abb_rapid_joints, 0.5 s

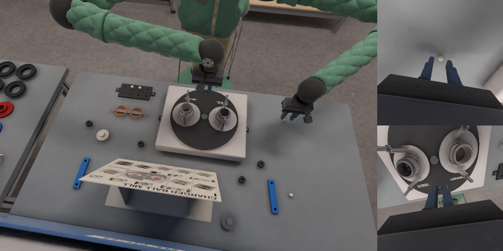R joints 100 19 -94 111 -81 86 -96, 616 120 187, -1 0 -100, 14 -99 0, 12. L joints 114 86 -124 126 85 -81 48, 545 497 45, -1 0 -100, 14 -99 0, 30. Torso joints 588. Base. Camera 1129 196 903, -43 -12 -89, -28 96 0
T_ROB_R: MoveAbsJ [100.2,19.0,-93.7,111.2,-81.2,86.1,-96.4], vmax, fine, tool0;
T_ROB_R: g_MoveTo 12.4;
T_ROB_L: MoveAbsJ [113.7,86.5,-124.3,126.4,84.6,-80.6,48.1], vmax, fine, tool0;
T_ROB_L: g_MoveTo 30.4;
Set_torso [587.5];
Set_base [0.0,0.0,0.0];

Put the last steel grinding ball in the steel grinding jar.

T_ROB_R: MoveAbsJ [98.5,10.1,-94.0,100.6,-82.6,85.6,-98.1], vmax, fine, tool0;
T_ROB_R: g_MoveTo 0.4;
T_ROB_L: MoveAbsJ [113.8,86.5,-124.3,126.6,84.6,-80.7,48.3], vmax, fine, tool0;
